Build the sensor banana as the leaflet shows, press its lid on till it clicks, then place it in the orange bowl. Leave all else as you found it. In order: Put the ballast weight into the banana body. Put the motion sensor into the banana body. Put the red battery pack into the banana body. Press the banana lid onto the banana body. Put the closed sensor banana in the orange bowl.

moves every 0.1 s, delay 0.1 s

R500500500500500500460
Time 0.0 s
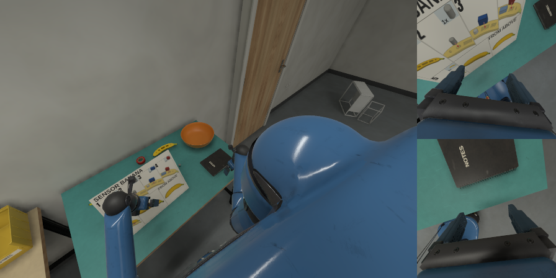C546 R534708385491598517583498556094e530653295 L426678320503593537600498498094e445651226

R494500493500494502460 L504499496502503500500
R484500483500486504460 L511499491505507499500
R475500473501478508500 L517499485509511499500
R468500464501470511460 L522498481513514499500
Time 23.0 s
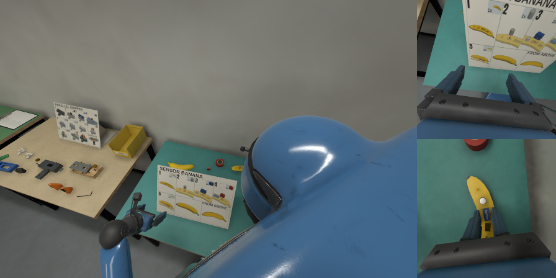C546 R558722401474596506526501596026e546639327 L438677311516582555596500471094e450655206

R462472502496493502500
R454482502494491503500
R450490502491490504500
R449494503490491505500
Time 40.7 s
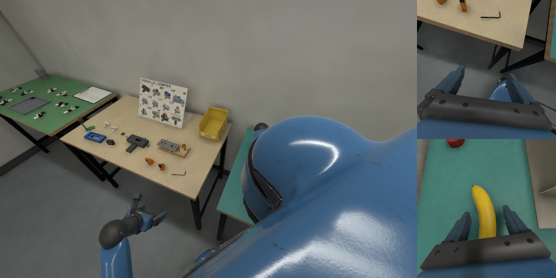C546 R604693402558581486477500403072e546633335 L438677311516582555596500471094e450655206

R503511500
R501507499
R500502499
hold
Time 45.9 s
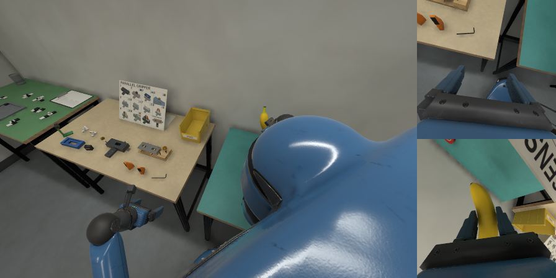C546 R570627390513573568422550461042e545649308 L438662311517582555596500471094e451654213

B473469483
B472468482
B471466482
B469465481
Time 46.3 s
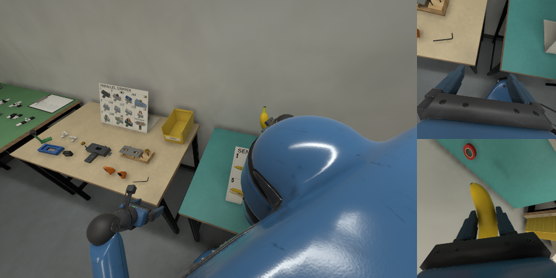C546 R570627390513573568422549461042e545649308 L438662311517582555596500471094e451654213

B468464480
B468464480
B468463480
B467463480
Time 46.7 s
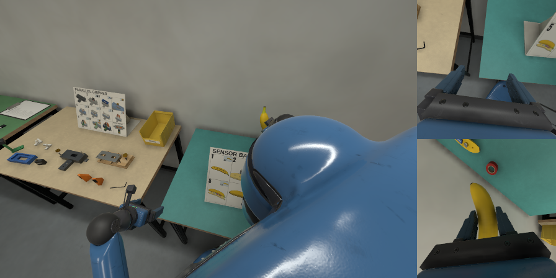C546 R570627390512573568422549461042e542649308 L438662311517582555596500471094e448654212

B467463480
B468463480
B468464480
B469465481
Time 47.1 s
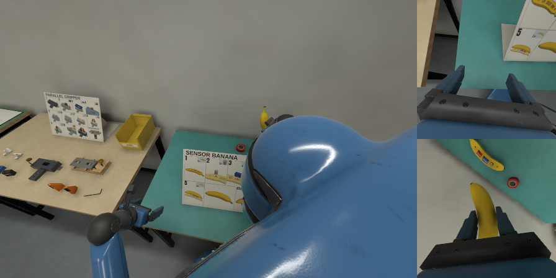C546 R570627390512573568422549461042e545649308 L438662311517582555596500471094e451654213

B470465481
B471466482
B471468483
B473469483
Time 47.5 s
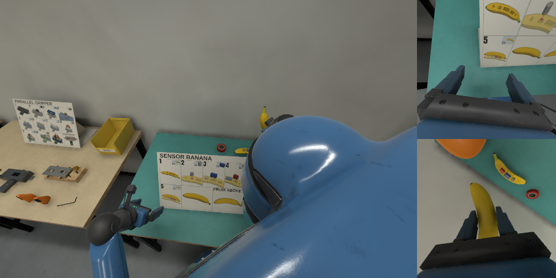C546 R570627390512573568422549461042e545649308 L438662311517582555596500471094e451654213

B475471484
B476473485
B478475487
B481477488
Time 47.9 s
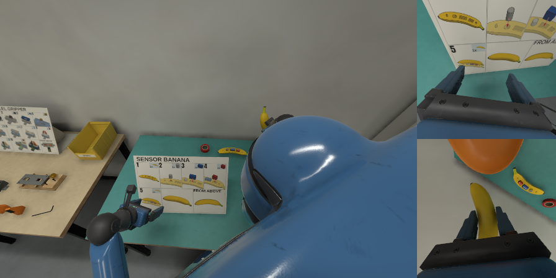C546 R570627390512573568422549461042e544649308 L438662311517582555596500471094e450654213

B483480489
B484482490
B486485492
B489488493
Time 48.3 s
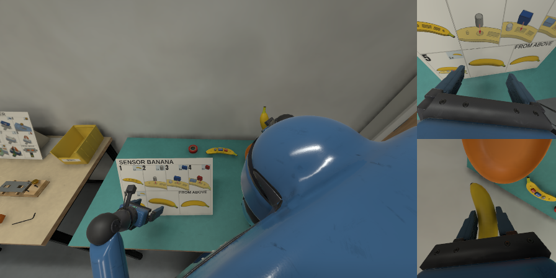C546 R570627390512573568422549461042e543649308 L438662311517582555596500471094e449654212

B492491495
B495493496
R498500500500500500500 B497496498
hold
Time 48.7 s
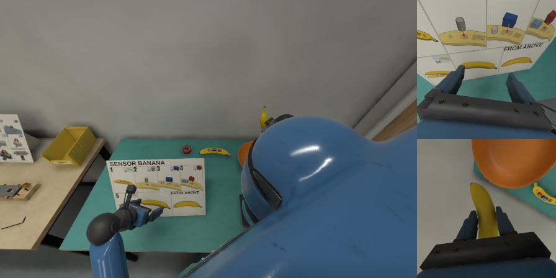C546 R570627390512573568422549461042e542649308 L438662311516582555596500471094e448654213

hold
hold
hold
hold
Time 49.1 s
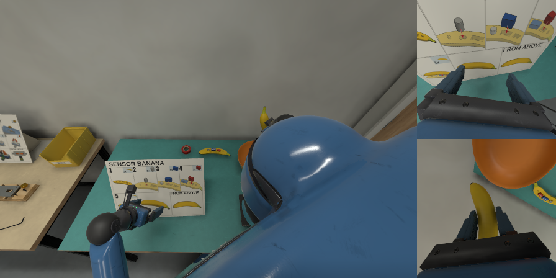C546 R570627390512573568422549461042e542649308 L438662311517582555596500471094e449654213

hold
R488507503500506510500
R474514507499512521500
R462519509497518529500
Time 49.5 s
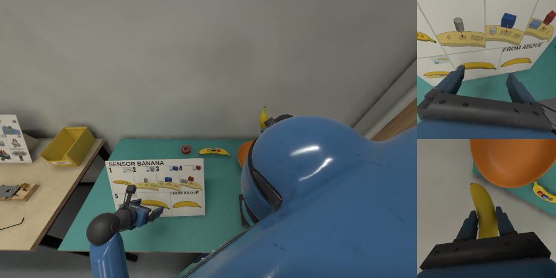C546 R566630391509574567415540466042e540649308 L438662311517582555596500471094e448654213

R456523510495522534500
R454525510492524536500
R456525509490524535500
R456524507488525534500
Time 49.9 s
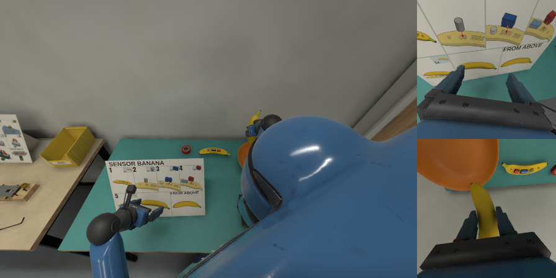C546 R547640395491581559401490498042e536650307 L438662311517582555596500471094e449654212

R457524506486526533500
R458524505483527531500
R458525504480527529500
R459525504479527527500
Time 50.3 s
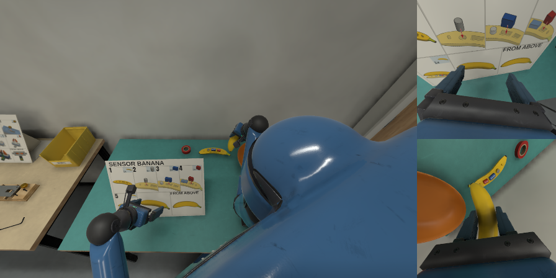C546 R528651398472584546424451543042e533650309 L438662311517582555596500471094e449654213

R461524504477527526500
R463524503475526524500
R465525502473525522500
R469526501470524520500
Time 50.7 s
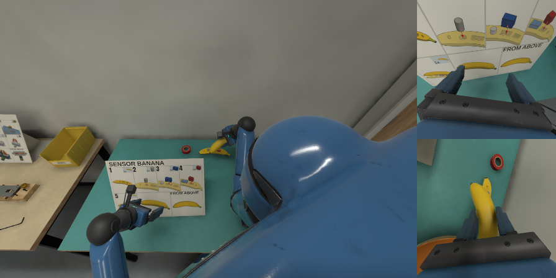C546 R508664399453584526475459588042e530649312 L438662311517582555596500471094e449654212

R475528501469521517500
R486534501474514511500
R496539500480506506500
R501533500489502503500
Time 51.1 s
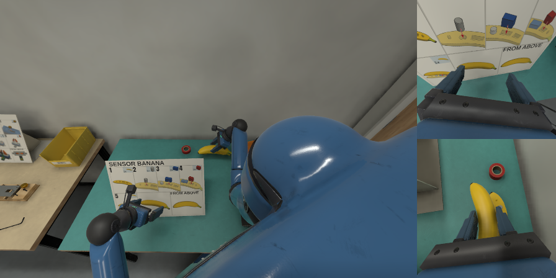C546 R501677399442582505500493600042e530645319 L438662311517582555596500471094e449654212

R502522500497501501500
R501510499
R501503499
hold
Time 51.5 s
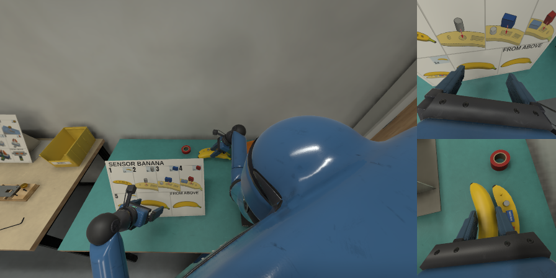C546 R501686399441581501501500600042e531645319 L438662311517582555596500471094e448654212

hold
hold
R500499500
R500500506
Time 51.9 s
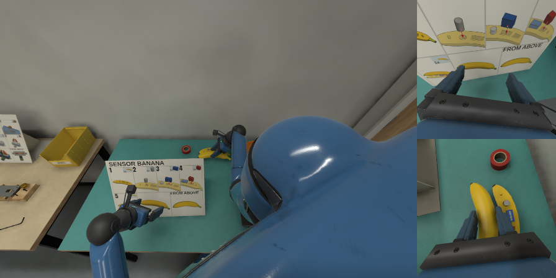C546 R502686399441581501501499600042e531645319 L438662311517582555596500471094e449654212

R500501517
R501502525
R501503527
R501505523500501500500
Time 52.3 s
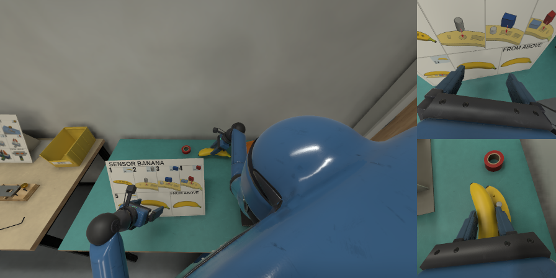C546 R502687408441581501501500600042e531640329 L438662311517582555596500471094e449654213

R501507515
R501506507
R500502502
hold
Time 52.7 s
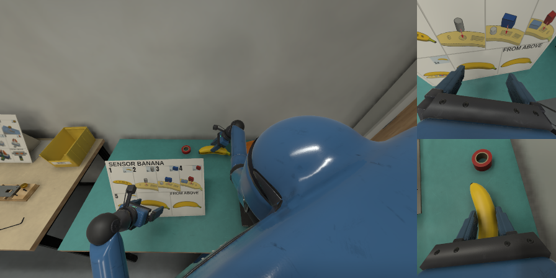C546 R502689413441581501501500600042e531637333 L438662311517582555596500471094e449654212

hold
hold
R500500500
R500501500
R500502501
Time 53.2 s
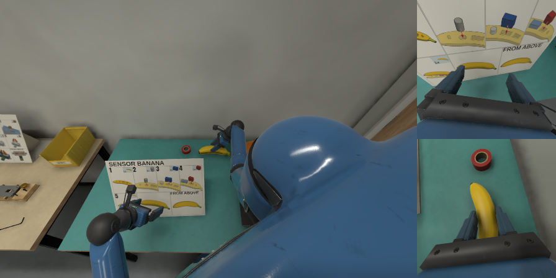C546 R502689413441581501502500600042e531637333 L438662311517582555596500471094e449654212

R500503500
R500504500
R500506500
R500505500
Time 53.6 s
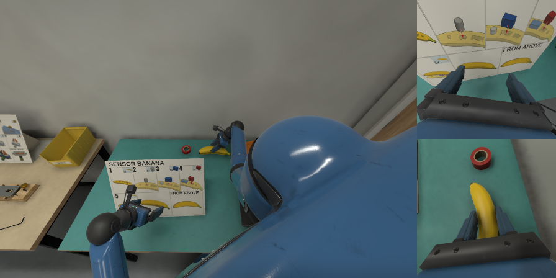C546 R502692414441581501502500600042e531636333 L438662311517582555596500471094e449654213

R500505500
R501506500
R501508499
R500511499
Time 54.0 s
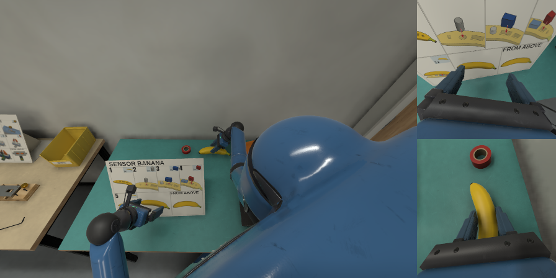C546 R502692414440580501501499600042e532636335 L438662311517582555596500471094e449654213

R500513499
R500515499
R500516500
hold
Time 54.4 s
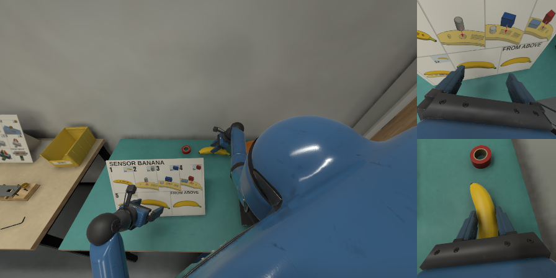C546 R502693415440580502501499600042e532636336 L438662312517582555596500471094e449654214

R500503503500500500500
hold
hold
hold
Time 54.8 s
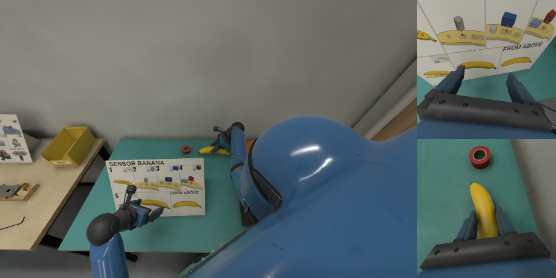C546 R502692414439580502501499600042e532636334 L438662311517582555596500471094e449654212

hold
hold
R500491499
R501478499498502499500
